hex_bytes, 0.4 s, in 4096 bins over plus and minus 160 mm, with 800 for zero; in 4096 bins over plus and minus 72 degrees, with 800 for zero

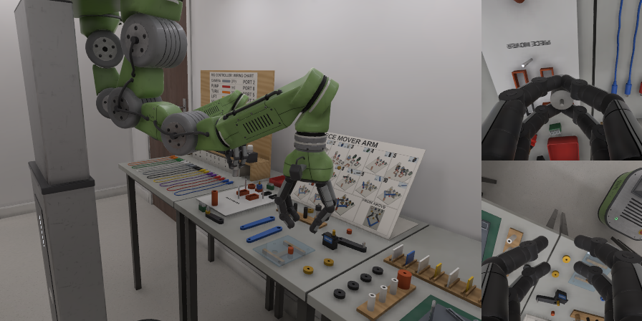R 135 284 616, 0 100 0, -90 0 44, 30, tips 18 -23 146, 18 23 147, -18 23 147, -18 -23 147. L -14 354 1275, -1 100 -1, -51 0 86, 0, tips 19 5 145, 18 -6 145, -18 -6 146, -18 5 147. Base. Camera 480, 0 25 97, 100 -2 0

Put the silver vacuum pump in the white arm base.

800800800800800800C3680080080080080080080080080080080080044D8918DB7F9803768FFF800800800800800800800800800800800800800800800
